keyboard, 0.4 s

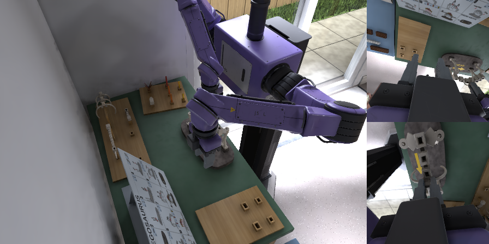R 74 812 808, 0 100 0, -88 0 -47, 13. L 34 672 471, 0 100 0, -46 0 89, 40. Base. Camera 1822, -3 74 68, 100 4 0

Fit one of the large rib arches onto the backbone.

R> f6 x13
